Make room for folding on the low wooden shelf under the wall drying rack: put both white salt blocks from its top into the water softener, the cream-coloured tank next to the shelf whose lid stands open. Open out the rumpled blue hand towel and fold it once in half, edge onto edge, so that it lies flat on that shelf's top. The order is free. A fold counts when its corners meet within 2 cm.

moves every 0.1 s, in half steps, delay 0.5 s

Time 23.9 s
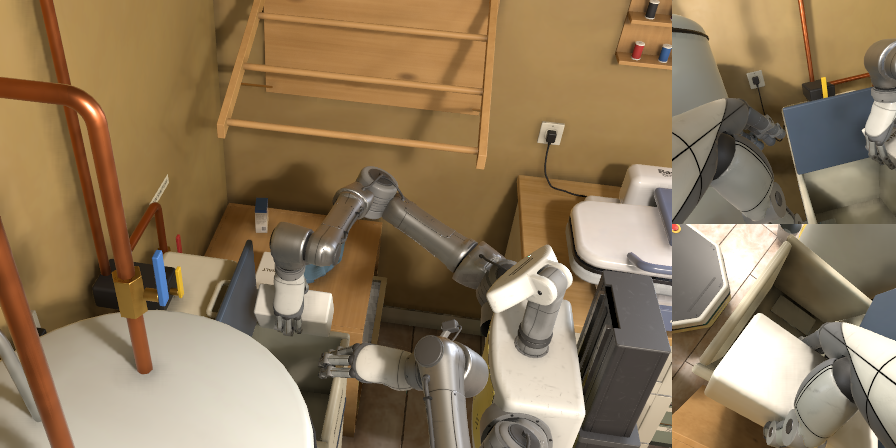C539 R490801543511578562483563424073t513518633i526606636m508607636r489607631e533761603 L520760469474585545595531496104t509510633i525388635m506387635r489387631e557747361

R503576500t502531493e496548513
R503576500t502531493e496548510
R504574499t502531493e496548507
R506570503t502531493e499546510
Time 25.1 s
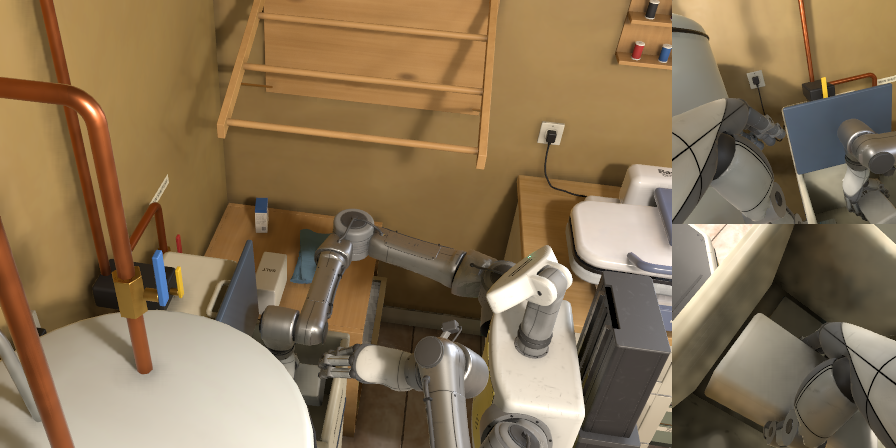C539 R488848533513578562486563424073t513518633i526607636m508607635r489607631e525788598 L521760469474585546595531496104t509510633i525388635m506387635r489387631e557747361

R503530500493498504500t502531493e508520511
R503522497493498504500t502531493e507522507
R503514500493500504500t502531493e510516513
R504502507483500506500t502531493e520514528
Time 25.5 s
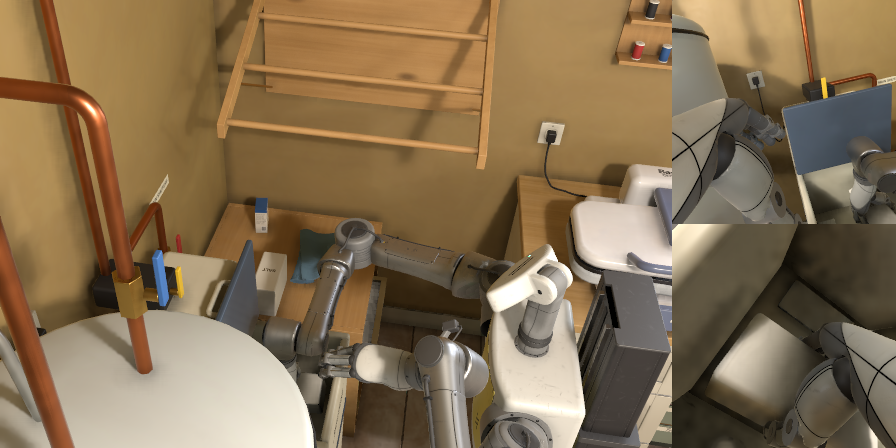C539 R489862538513578561486562423073t513518633i526607636m508607635r489607631e527798602 L521760469474585546595531496104t509510633i525388635m506387635r489387631e557746360

R506494517475500506500t502531493r500493501e535516549
R506492523472500506500t502531493e543516557
R504492521472500506500t502531493e540510551
R503490511482500501500t502531493e525506531
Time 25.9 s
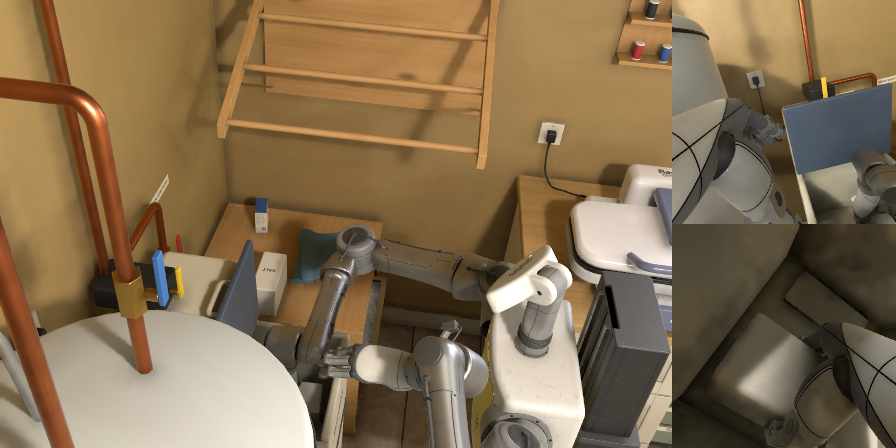C539 R489871538512581558485559420073t513518633i526606636m507607636r489607631e529803604 L521760469474585546595531496104t509510633i525388635m506387635r489387631e557747361

Rt502531493e507502507
Rt502532493e497496497
Rt502532493e494490497 L504498499
Rt502532493
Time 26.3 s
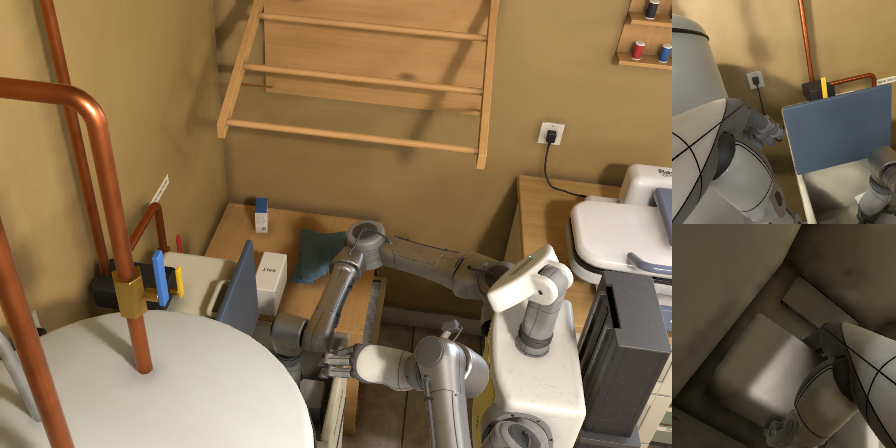C539 R490873542507591541483542411073t513518633i525606636m507607636r489607631e538807615 L521760469474585546595531496104t509510633i525388635m506387635r489387631e557747360

Rt502532493
R503500500t501524495i499484502m500490500r500495501
R503500503497500500500t500508499i500495501m500497500r500498500
R504500504494500500500t500501500i500501500m500501500r500501500
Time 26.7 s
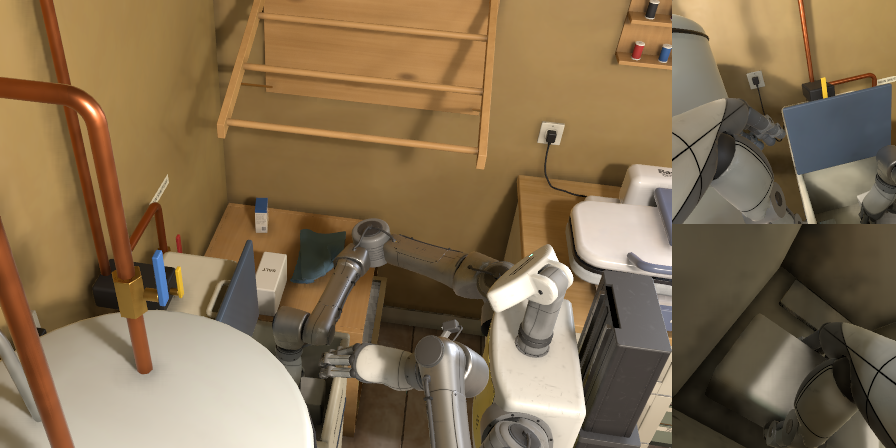C539 R490873542507592538483539410073t513518633i525606636m507607636r489607631e539808616 L521760469474585546595531496104t509510633i525388635m506387635r489387631e557747361

R503500503493500499500t500501500
R503500503496500499500t500501500i500502500m500502500r500502500
R504502501496500499500t500502500m500502500r500502500
R504498499t500501500i500502500m500504500r500504500
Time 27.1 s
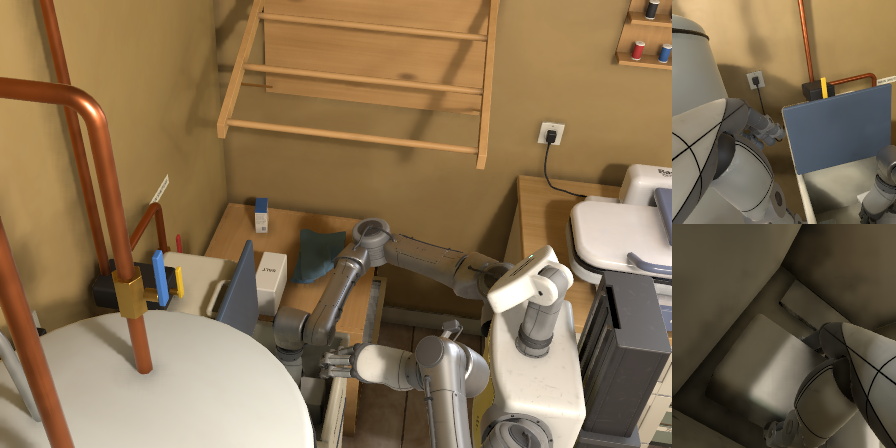C539 R490873543507592537482538409074t513517633i525606636m507607635r489607631e540808617 L521759469474585546595532496104t509510633i525388635m506387635r489387631e557747361

R503478494t499496500i499503499r500505500
R503456492t498489500i499504499m500503500
R503440486t497481500e486460494
R501428482501500499500t497480497i500501500
